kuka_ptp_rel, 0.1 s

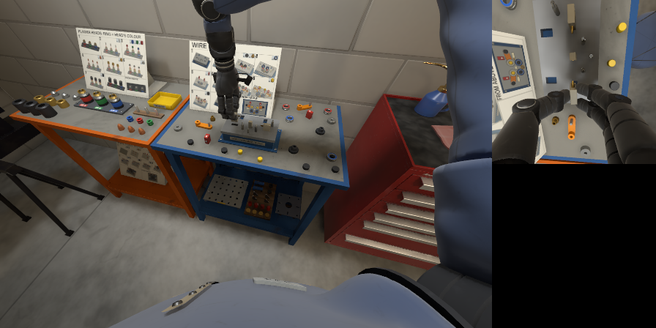R joints 122 15 -116 104 -71 21 20, 736 0 120, 7 -8 -99, -90 42 -9, 6, tips 0 -16 176, 15 12 178, -15 14 178. Torso joints 606. Base. Camera 132 -9 536, 63 -4 -77, -7 -100 0

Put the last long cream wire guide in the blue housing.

PTP_REL {A1 -0.19, A2 0.11, A3 0.00, A4 0.33, A5 0.08, A6 -0.32, A7 0.24}
GRIP(0.0)
